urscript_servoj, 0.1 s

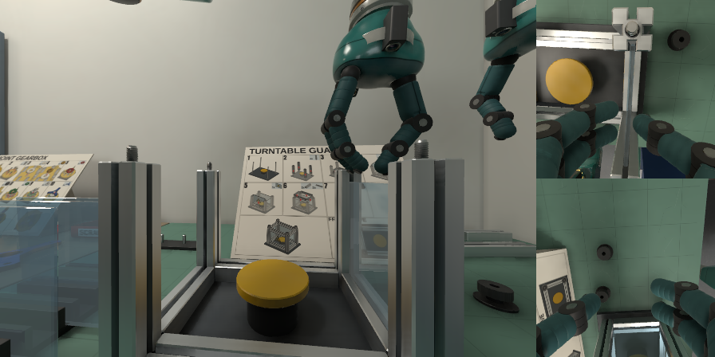R joints 137 89 -90 111 -62 98 52, 420 -273 240, 0 -1 -100, -100 0 0, 43, tips 0 -30 145, 12 30 146, -12 30 147. L joints 136 29 -81 88 -64 91 -3, 401 -85 195, 0 6 -100, -1 -100 -6, 12, tips 0 15 145, 12 -14 146, -12 -14 146. Torso joints 420. Base. Head 6 0. Camera 191 9 174, 100 10 0, 10 -100 0
servoj([2.3994, 1.5451, -1.5677, 1.9434, -1.0764, 1.7154, 0.9083]) # right
rq_move(168) # right
set_thumb([0.000, -0.030, 0.145]) # right
set_index([0.012, 0.030, 0.146]) # right
set_middle([-0.012, 0.030, 0.147]) # right
servoj([2.3814, 0.5067, -1.4106, 1.5364, -1.1229, 1.5953, -0.0448]) # left
rq_move(231) # left
set_thumb([0.000, 0.015, 0.145]) # left
set_index([0.012, -0.014, 0.146]) # left
set_middle([-0.012, -0.014, 0.146]) # left
set_torso([0.420])
set_base([0.000, 0.000, 0.0000])
set_head([0.0974, 0.0018])

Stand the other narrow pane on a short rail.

servoj([2.3994, 1.5441, -1.5677, 1.9431, -1.0763, 1.7154, 0.9090]) # right
rq_move(166) # right
servoj([2.4122, 0.5323, -1.3890, 1.5191, -1.0889, 1.6387, -0.0345]) # left
rq_move(230) # left
set_base([0.000, 0.000, 0.0002])
